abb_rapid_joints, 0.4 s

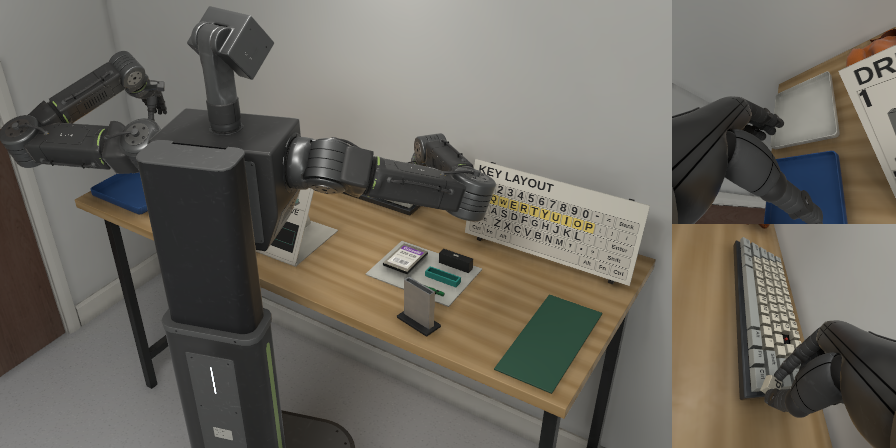R joints 43 66 -55 104 72 -49 -2, 512 -287 68, -1 -1 -100, 83 56 -2, 5, tips 12 26 105, 13 50 106, 6 37 60, -8 34 53, -18 33 49. L joints 122 99 -102 133 74 -81 44, 397 382 276, 0 0 -100, -98 -18 0, 81, tips 13 10 103, 18 -89 104, 3 -90 105, -11 -90 102, -24 -88 86. Torso joints 714. Base. Camera -1190 -652 1096, 79 27 -54, 30 -95 -5
T_ROB_R: MoveAbsJ [42.7,66.5,-54.6,103.8,72.4,-49.2,-2.2], vmax, fine, tool0;
T_ROB_R: g_MoveTo 4.9;
T_ROB_R: Set_thumb [12.3,25.7,104.7];
T_ROB_R: Set_index [13.0,49.8,105.9];
T_ROB_R: Set_middle [5.5,36.5,60.1];
T_ROB_R: Set_ring [-8.3,33.9,53.3];
T_ROB_R: Set_little [-17.8,32.8,48.5];
T_ROB_L: MoveAbsJ [122.5,98.7,-102.3,132.9,74.0,-81.2,44.4], vmax, fine, tool0;
T_ROB_L: g_MoveTo 80.6;
T_ROB_L: Set_thumb [12.7,10.3,103.3];
T_ROB_L: Set_index [17.7,-89.0,104.3];
T_ROB_L: Set_middle [3.3,-89.5,105.2];
T_ROB_L: Set_ring [-10.5,-90.1,102.1];
T_ROB_L: Set_little [-23.7,-87.9,85.7];
Set_torso [714.3];
Set_base [0.0,0.0,0.0];

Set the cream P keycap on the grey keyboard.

T_ROB_R: MoveAbsJ [54.4,45.6,-55.5,74.2,92.1,-64.5,-50.1], vmax, fine, tool0;
T_ROB_R: g_MoveTo 1.7;
T_ROB_R: Set_thumb [12.2,27.7,103.6];
T_ROB_R: Set_index [13.0,47.4,104.6];
T_ROB_R: Set_middle [5.5,36.4,60.8];
T_ROB_R: Set_ring [-8.4,33.6,53.1];
T_ROB_R: Set_little [-17.1,32.8,49.2];
T_ROB_L: MoveAbsJ [122.5,98.8,-102.3,133.0,74.0,-81.2,44.3], vmax, fine, tool0;
